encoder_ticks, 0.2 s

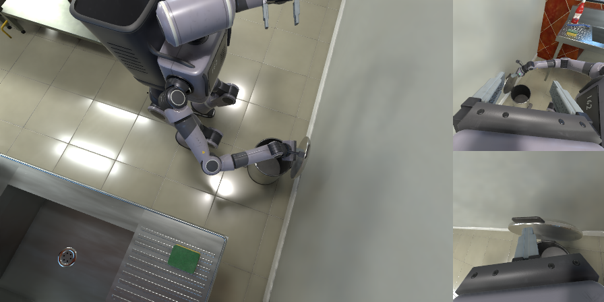R joints 53 35 -62 78 -126 37 29, 635 -167 617, 65 41 -64, 29 -91 -29, 0. L joints 89 34 -25 117 -83 89 15, 356 91 1078, 39 -79 -47, -92 -38 -11, 94. Torso joints 140. Camera 387 -614 1742, -8 28 -96, 94 33 1
2646,2448,1339,2938,620,2474,2382,0,3064,2439,1761,3376,1109,3065,2220,94,140

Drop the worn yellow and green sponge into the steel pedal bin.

2648,2530,1355,3061,613,2530,2432,0,3065,2439,1761,3375,1109,3066,2220,94,140
